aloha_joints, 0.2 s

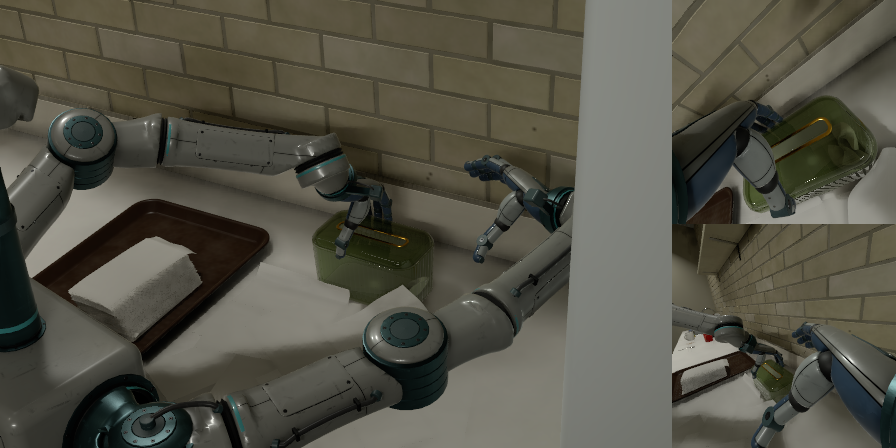R joints 93 26 96 25 11 -104 -2, 666 -144 256, -36 71 -60, 69 64 35, 93, tips 15 -30 110, 21 123 106, 4 124 110, -13 125 106, -30 118 84. L joints 112 18 55 68 67 65 -126, 714 97 97, 2 -3 -100, -96 -28 -1, 93, tips -6 14 116, 23 -104 118, 3 -106 119, -15 -106 116, -28 -113 90. Torso joints 780. Camera -380 -960 1079, 59 61 -53, 69 -72 -6
[1.952, 0.317, 0.967, 1.189, 1.161, 1.141, -2.193, 1.00, -0.006, 0.014, 0.116, 0.023, -0.104, 0.118, 0.003, -0.106, 0.119, -0.015, -0.106, 0.116, -0.028, -0.113, 0.090, 1.627, 0.462, 1.679, 0.429, 0.186, -1.819, -0.028, 1.00, 0.015, -0.030, 0.110, 0.021, 0.123, 0.106, 0.004, 0.124, 0.110, -0.013, 0.125, 0.106, -0.030, 0.118, 0.084, 0.780]

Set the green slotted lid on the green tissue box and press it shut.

[1.930, 0.315, 0.969, 1.174, 1.171, 1.131, -2.198, 0.95, -0.005, 0.004, 0.118, 0.023, -0.101, 0.119, 0.003, -0.100, 0.120, -0.015, -0.097, 0.119, -0.028, -0.113, 0.090, 1.628, 0.417, 1.685, 0.348, 0.200, -1.865, -0.018, 1.00, 0.015, -0.030, 0.110, 0.021, 0.123, 0.106, 0.004, 0.124, 0.110, -0.013, 0.125, 0.106, -0.030, 0.118, 0.084, 0.779]
